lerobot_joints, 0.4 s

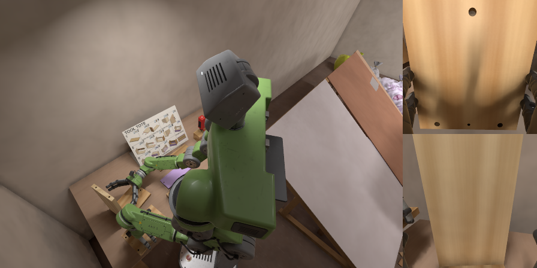R joints -2 8 12 47 120 -83 0, 543 55 154, 32 95 -3, 95 -32 0, 126, tips 18 -90 136, 18 90 136, -18 90 136, -18 -90 136. L joints -2 -54 81 64 36 -111 16, 362 186 113, 0 0 -100, -92 39 0, 126, tips 18 75 145, 18 -75 145, -18 -75 145, -18 75 145. Torso joints 841. Base. Camera 42 391 1158, 13 -66 -74, -97 -23 3
{"right_j1.pos": -2.2, "right_j2.pos": 7.8, "right_j3.pos": 12.1, "right_j4.pos": 47.4, "right_j5.pos": 120.4, "right_j6.pos": -83.3, "right_j7.pos": 0.4, "right_grip.pos": 100, "right_thumb_x.pos": 18.4, "right_thumb_y.pos": -90.4, "right_thumb_z.pos": 135.9, "right_index_x.pos": 18.4, "right_index_y.pos": 89.7, "right_index_z.pos": 135.7, "right_middle_x.pos": -18.4, "right_middle_y.pos": 90.4, "right_middle_z.pos": 136.0, "right_ring_x.pos": -18.4, "right_ring_y.pos": -90.4, "right_ring_z.pos": 136.0, "left_j1.pos": -2.4, "left_j2.pos": -53.7, "left_j3.pos": 81.0, "left_j4.pos": 63.9, "left_j5.pos": 36.0, "left_j6.pos": -110.9, "left_j7.pos": 15.6, "left_grip.pos": 100, "left_thumb_x.pos": 18.2, "left_thumb_y.pos": 75.5, "left_thumb_z.pos": 145.2, "left_index_x.pos": 18.4, "left_index_y.pos": -75.2, "left_index_z.pos": 145.3, "left_middle_x.pos": -18.4, "left_middle_y.pos": -75.4, "left_middle_z.pos": 145.1, "left_ring_x.pos": -18.4, "left_ring_y.pos": 75.3, "left_ring_z.pos": 145.1, "t1.pos": 840.5, "forward.pos": 0.0, "left.pos": 0.0, "turn_left.pos": 0.0}

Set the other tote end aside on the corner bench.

{"right_j1.pos": -1.8, "right_j2.pos": 7.1, "right_j3.pos": 12.4, "right_j4.pos": 48.2, "right_j5.pos": 120.6, "right_j6.pos": -83.8, "right_j7.pos": 0.7, "right_grip.pos": 100, "right_thumb_x.pos": 18.4, "right_thumb_y.pos": -90.0, "right_thumb_z.pos": 135.8, "right_index_x.pos": 18.4, "right_index_y.pos": 89.8, "right_index_z.pos": 135.7, "right_middle_x.pos": -18.4, "right_middle_y.pos": 90.3, "right_middle_z.pos": 135.6, "right_ring_x.pos": -18.4, "right_ring_y.pos": -90.6, "right_ring_z.pos": 136.0, "left_j1.pos": -3.0, "left_j2.pos": -54.6, "left_j3.pos": 81.4, "left_j4.pos": 64.6, "left_j5.pos": 36.1, "left_j6.pos": -111.0, "left_j7.pos": 16.1, "left_grip.pos": 95, "left_thumb_x.pos": 18.2, "left_thumb_y.pos": 46.5, "left_thumb_z.pos": 151.1, "left_index_x.pos": 18.4, "left_index_y.pos": -34.1, "left_index_z.pos": 151.5, "left_middle_x.pos": -18.4, "left_middle_y.pos": -35.9, "left_middle_z.pos": 152.2, "left_ring_x.pos": -18.4, "left_ring_y.pos": 29.2, "left_ring_z.pos": 151.7, "t1.pos": 840.7, "forward.pos": -11.6, "left.pos": -11.0, "turn_left.pos": -3.3}
